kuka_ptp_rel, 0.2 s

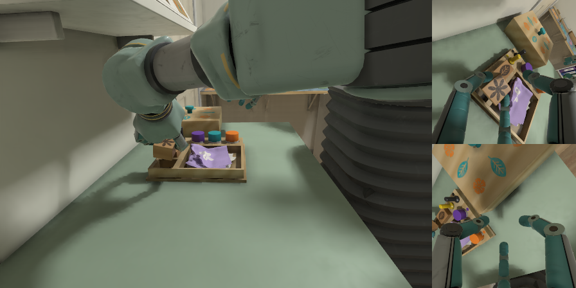R joints 108 57 -105 131 -126 84 33, 457 -221 119, 36 13 -93, -87 -31 -38, 60, tips 0 -38 147, 33 19 146, -33 19 146. L joints 87 37 -96 77 -61 52 -90, 620 76 96, 16 -78 -61, -15 -63 76, 56, tips 0 45 146, 29 -15 151, -27 -13 151. Torso joints 261. Base. Camera 455 566 261, 10 -93 -35, -99 -10 -3

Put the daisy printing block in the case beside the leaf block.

R: GRIP(59.9)
L: PTP_REL {A1 -1.04, A2 -0.39, A3 0.47, A4 -1.19, A5 -0.04, A6 0.51, A7 -2.70}
L: GRIP(40.7)
